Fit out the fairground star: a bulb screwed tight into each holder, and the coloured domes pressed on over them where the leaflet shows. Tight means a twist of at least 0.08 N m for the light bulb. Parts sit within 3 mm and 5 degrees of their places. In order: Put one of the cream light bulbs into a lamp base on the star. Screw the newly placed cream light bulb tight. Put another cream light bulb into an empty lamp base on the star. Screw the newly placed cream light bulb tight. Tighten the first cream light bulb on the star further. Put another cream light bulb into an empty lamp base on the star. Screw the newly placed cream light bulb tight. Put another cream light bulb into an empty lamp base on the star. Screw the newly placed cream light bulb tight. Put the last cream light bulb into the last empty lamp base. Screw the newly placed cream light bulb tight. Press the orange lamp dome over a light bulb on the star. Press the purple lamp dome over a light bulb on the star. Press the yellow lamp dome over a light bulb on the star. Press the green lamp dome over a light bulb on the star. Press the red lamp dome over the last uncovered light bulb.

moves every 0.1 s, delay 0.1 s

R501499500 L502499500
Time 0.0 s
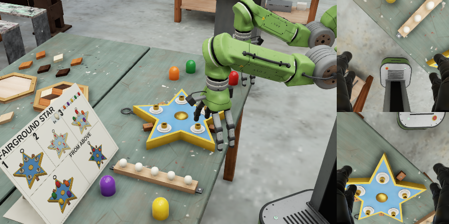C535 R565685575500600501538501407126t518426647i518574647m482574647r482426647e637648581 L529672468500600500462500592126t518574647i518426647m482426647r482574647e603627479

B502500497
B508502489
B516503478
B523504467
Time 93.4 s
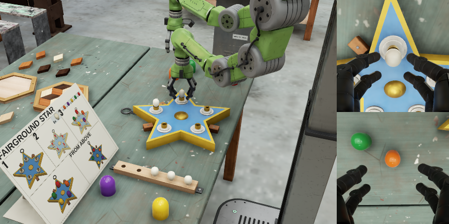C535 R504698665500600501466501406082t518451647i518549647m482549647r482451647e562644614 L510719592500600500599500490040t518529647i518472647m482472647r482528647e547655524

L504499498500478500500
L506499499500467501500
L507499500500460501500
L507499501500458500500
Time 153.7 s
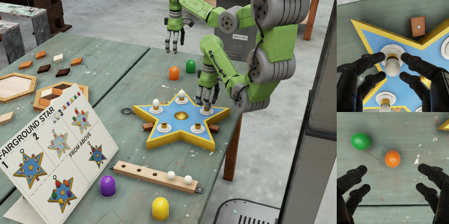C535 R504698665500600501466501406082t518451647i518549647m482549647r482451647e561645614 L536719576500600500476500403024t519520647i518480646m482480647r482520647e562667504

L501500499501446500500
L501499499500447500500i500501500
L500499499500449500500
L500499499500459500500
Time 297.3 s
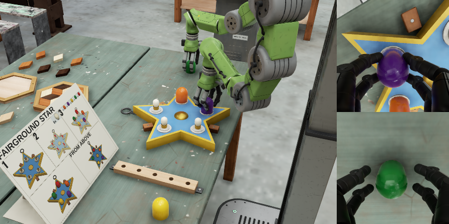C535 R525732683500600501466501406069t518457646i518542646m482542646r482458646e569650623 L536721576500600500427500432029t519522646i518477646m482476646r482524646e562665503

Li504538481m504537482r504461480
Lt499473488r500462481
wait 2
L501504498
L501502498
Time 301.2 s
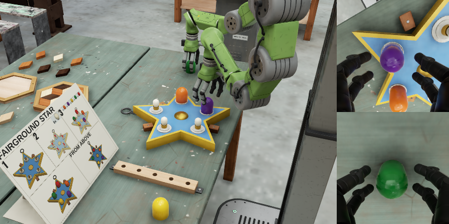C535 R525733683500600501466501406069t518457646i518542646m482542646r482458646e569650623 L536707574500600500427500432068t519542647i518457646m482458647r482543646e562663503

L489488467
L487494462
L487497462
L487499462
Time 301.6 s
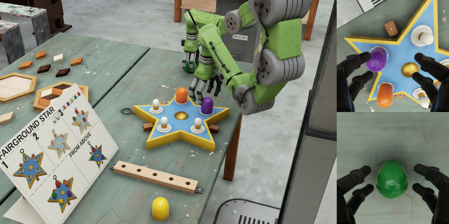C535 R525733683500600501466501406069t518457646i518542646m482542646r482458646e569650623 L531704561500600501427501432068t519542647i518457646m482458647r482543646e565663492

L487501462
L487501462
L487500462
L487500462
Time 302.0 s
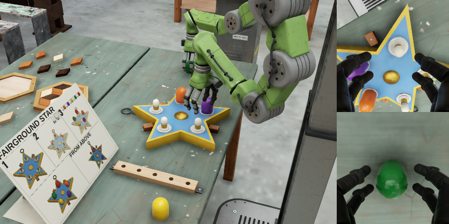C535 R525733683500600501466501406069t518457646i518542646m482542646r482458646e569650623 L525703545501600501427501432068t519542647i518457646m482458647r482543646e570663484

L487501462
L487501461
L487501461
L487501461
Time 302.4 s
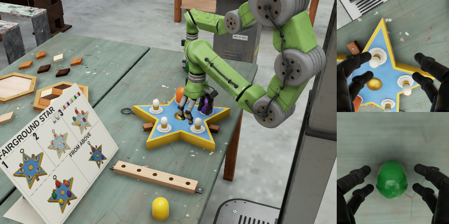C535 R525733683500600501466501406069t518457646i518542646m482542646r482458646e569650623 L519703529501600501427501432068t519542647i518457646m482458647r482543646e577662480

L487500461
L487500462
L487501462
L487501461
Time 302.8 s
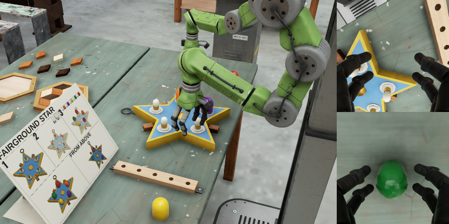C535 R525733683500600501466501406069t518457646i518542646m482542646r482458646e569650623 L513704512501600501427501432068t519542647i518457646m482458647r482543646e582660481

L487500461
L487500461
L487500462
L486500462
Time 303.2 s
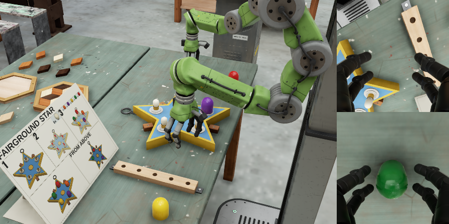C535 R525733683500600501466501406069t518457646i518542646m482542646r482458646e569650623 L507704494501600501427501432068t519542647i518457646m482458647r482543646e581659486

L486500461
L486500461
L487500462
L486500462
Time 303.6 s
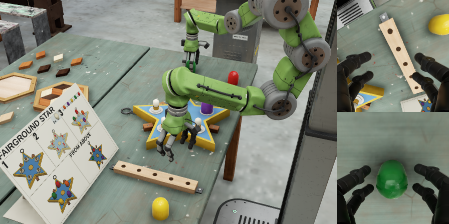C535 R525733683500600501466501406069t518457646i518542646m482542646r482458646e569650623 L501704478500600501427501432068t519542647i518457646m482458647r482543646e575659488

L487501462
L486501462
L487504463
L488510465
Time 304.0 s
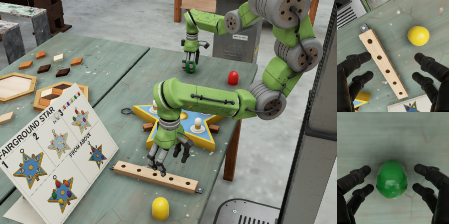C535 R525733683500600501466501406069t518457646i518542646m482542646r482458646e569650623 L495705462500600501427501432068t519542647i518457646m482458647r482543646e565659486

L489516467
L491524473
L494531480
L497533488
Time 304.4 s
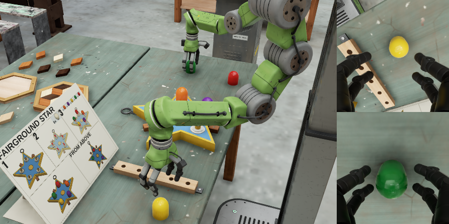C535 R525733683500600501466501406069t518457646i518542646m482542646r482458646e569650623 L491713451501600501427501432068t519542647i518457646m482458647r482543646e559661483

L499531495
L500527499
L500523500
L501519501
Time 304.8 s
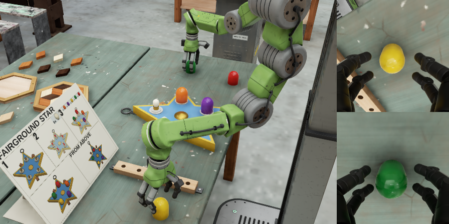C535 R525733683500600501466501406069t518457646i518542646m482542646r482458646e569650623 L490726448501600500427501432068t519542647i518457646m482458647r482543646e559664482

L501514500
L501509500
L501505499
L501502499
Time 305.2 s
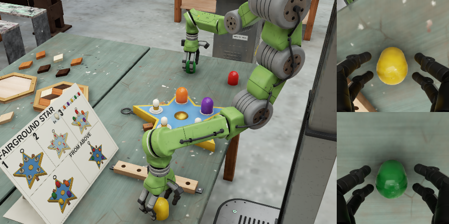C535 R525733683500600501466501406069t518457646i518542646m482542646r482458646e569650623 L490732449501600500427500432068t519542647i518457646m482458647r482543646e559664483

hold
L501500500
hold
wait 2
Lt500495500i500505500m500505500r500495500
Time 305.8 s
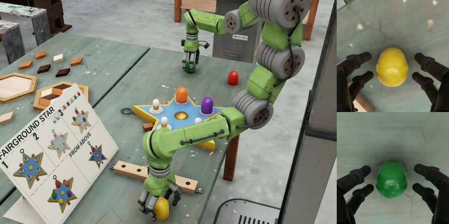C535 R525733683500600501466501406069t518457646i518542646m482542646r482458646e569650623 L490732449500600500427500432068t519542647i518457646m482458647r482543646e559664483

hold
Lt500495500i500505500m500505500r500495500
Lt500495500i500505500m500505500r500495500
Lt500495500i500505500m500505500r500495500
Lt500495500i500505500m500505500r500495500
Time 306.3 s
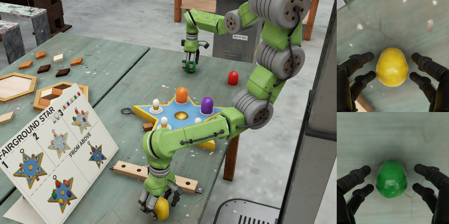C535 R525733683500600501466501406069t518457646i518542646m482542646r482458646e569650623 L490732449500600500427500432056t519535647i518463646m482464647r482537646e559664483

Lt500495500i500505500m500505500r500495500
Lt500494500i500505500m500505500r500495500
Lt500494500i500505500m500505500r500495500
Lt500494500i500505500m500506500r500495500
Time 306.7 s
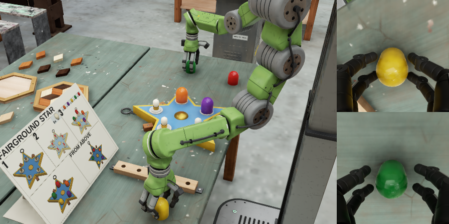C535 R525733683500600501466501406069t518457646i518542646m482542646r482458646e569650623 L490732449500600500427500432044t519529647i518469646m482470647r482531647e559664483

Lt500494500i500505500m500506500r500495500
Lt500494500i500505500m500506500r500495500
Lt500499499i500505500m500500499r500495500
Li500499500m500500499r500495500
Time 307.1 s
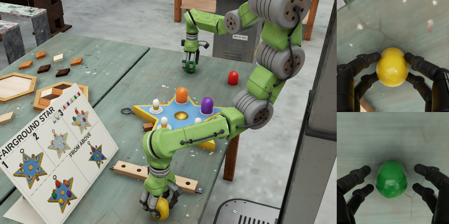C535 R525733683500600501466501406069t518457646i518542646m482542646r482458646e569650623 L490732449500600500427500432035t519524647i518473647m482473647r482526647e559664483

Lt500492498i500509498m500511497r500492498
Lt500480494i500524492m500527491r500477492
Lt500473489i500537484m500539483r500467484
Lt499478491i500530488m500531487r500473488
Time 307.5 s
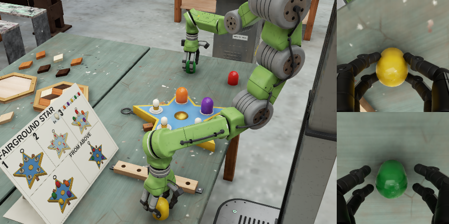C535 R525733683500600501466501406069t518457646i518542646m482542646r482458646e569650623 L490732449500600500427500432032t519522647i518474647m482475647r482524646e559664483

Lr500473489
Lm500530488
hold
hold
L501498499
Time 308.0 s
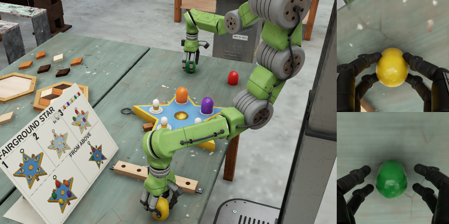C535 R525733683500600501466501406069t518457646i518542646m482542646r482458646e569650623 L490732449500600500427500432031t519522646i518475646m482475646r482523646e559664483

L501496499
L501493499
L500491499
L500488500
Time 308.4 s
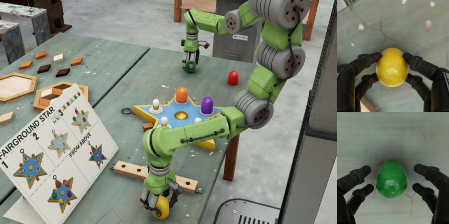C535 R525733683500600501466501406069t518457646i518542646m482542646r482458646e569650623 L490729448500600500427500432031t519522646i518475646m482475646r482523646e559664483

L501484500
L501480500
L501477500
L501474501t499477490i500533485m500534485r500470486
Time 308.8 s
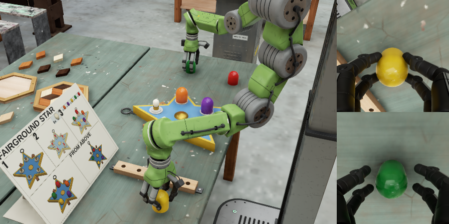C535 R525733683500600501466501406069t518457646i518542646m482542646r482458646e569650623 L490721449500600500427500432031t519522646i518475646m482475646r482523646e559663483

L501471503t499474488i500536482m500538482r500466484
L504470508t499471487i500539480m500541480r500463482
L505469513r500463481
L508471521
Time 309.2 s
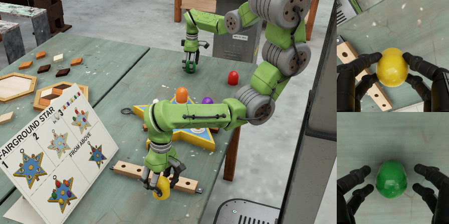C535 R525733683500600501466501406069t518457646i518542646m482542646r482458646e569650623 L492706453500600499427499432030t519522646i518475646m482475646r482523646e561660484

L511476529m500540480
L513484534
L514491537
L514496538
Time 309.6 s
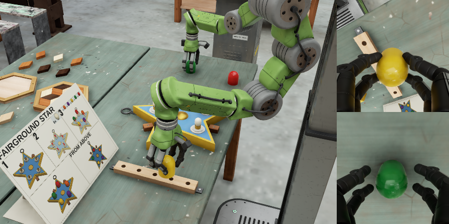C535 R525733683500600501466501406069t518457646i518542646m482542646r482458646e569650623 L497700469500600499427499432030t519522646i518475646m482475646r482523646e568658487

L515499537
L515501537
L515501537
L515501537
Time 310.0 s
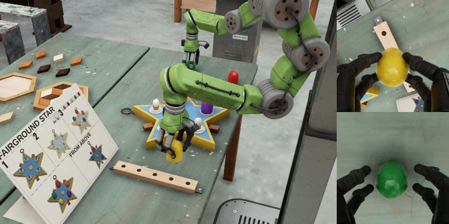C535 R525733683500600501466501406069t518457646i518542646m482542646r482458646e569650623 L502700483500600499427499432030t519522646i518475646m482475646r482523646e577659488

L515501537
L514501538
L514501539
L514500538
